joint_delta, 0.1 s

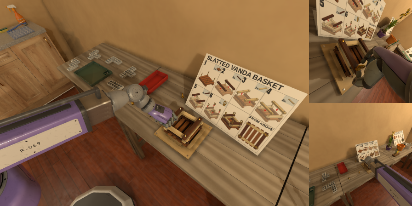R joints 19 77 66 -34 -57 65, 608 -269 878, 0 0 -100, 34 -94 0, 12, tips 17 26 104, 18 69 106, 6 36 87, -8 31 78, -18 33 69. Torso joints 697. Base. Camera 262 -527 1485, 51 45 -73, 54 -83 -14

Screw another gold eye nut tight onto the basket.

R500503499501497498500t500500500i500500499m500500500r500500500l500500501 B500500500
